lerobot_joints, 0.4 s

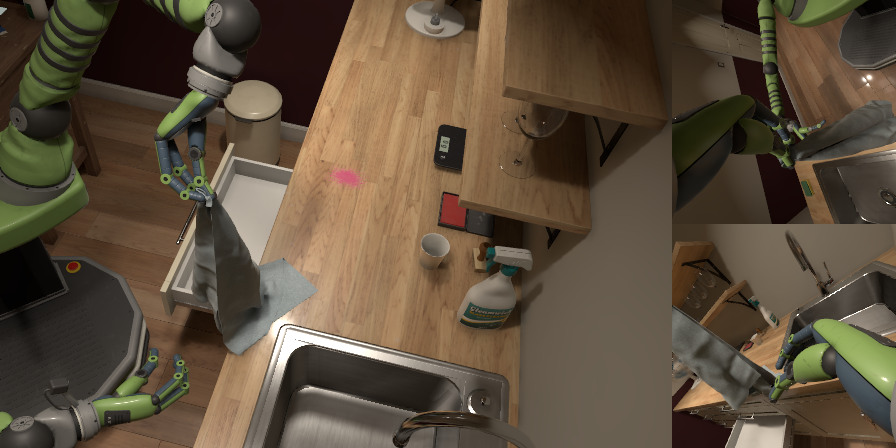R joints 9 100 90 55 -51 51 14, 684 240 1064, -60 72 -34, 77 64 0, 31, tips 15 18 147, 23 64 144, 6 65 144. L joints 23 12 17 67 15 88 -140, 619 375 1386, 64 -8 -76, 41 87 26, 0, tips 14 -32 146, 26 -43 144, 6 -45 144. Torso joints 524. Camera 1200 161 2098, -48 40 -79, 54 84 10
{"right_j1.pos": 9.4, "right_j2.pos": 99.8, "right_j3.pos": 90.4, "right_j4.pos": 55.2, "right_j5.pos": -50.9, "right_j6.pos": 51.2, "right_j7.pos": 13.6, "right_grip.pos": 27, "right_thumb_x.pos": 14.6, "right_thumb_y.pos": 17.9, "right_thumb_z.pos": 146.6, "right_index_x.pos": 23.1, "right_index_y.pos": 63.9, "right_index_z.pos": 143.6, "right_middle_x.pos": 6.0, "right_middle_y.pos": 64.8, "right_middle_z.pos": 143.5, "left_j1.pos": 22.9, "left_j2.pos": 11.6, "left_j3.pos": 17.5, "left_j4.pos": 67.0, "left_j5.pos": 15.1, "left_j6.pos": 87.8, "left_j7.pos": -140.4, "left_grip.pos": 0, "left_thumb_x.pos": 14.0, "left_thumb_y.pos": -32.0, "left_thumb_z.pos": 145.9, "left_index_x.pos": 26.1, "left_index_y.pos": -42.6, "left_index_z.pos": 144.2, "left_middle_x.pos": 6.2, "left_middle_y.pos": -44.7, "left_middle_z.pos": 143.9, "t1.pos": 523.9}

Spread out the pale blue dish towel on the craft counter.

{"right_j1.pos": 9.3, "right_j2.pos": 99.8, "right_j3.pos": 90.4, "right_j4.pos": 55.1, "right_j5.pos": -50.9, "right_j6.pos": 51.2, "right_j7.pos": 13.6, "right_grip.pos": 27, "right_thumb_x.pos": 14.5, "right_thumb_y.pos": 17.6, "right_thumb_z.pos": 146.5, "right_index_x.pos": 23.1, "right_index_y.pos": 63.4, "right_index_z.pos": 143.2, "right_middle_x.pos": 6.0, "right_middle_y.pos": 64.7, "right_middle_z.pos": 143.6, "left_j1.pos": 22.9, "left_j2.pos": 11.6, "left_j3.pos": 17.5, "left_j4.pos": 67.0, "left_j5.pos": 15.1, "left_j6.pos": 87.9, "left_j7.pos": -140.4, "left_grip.pos": 0, "left_thumb_x.pos": 16.9, "left_thumb_y.pos": -63.4, "left_thumb_z.pos": 141.0, "left_index_x.pos": 17.4, "left_index_y.pos": -25.2, "left_index_z.pos": 133.7, "left_middle_x.pos": 5.4, "left_middle_y.pos": -33.6, "left_middle_z.pos": 137.8, "t1.pos": 523.9}
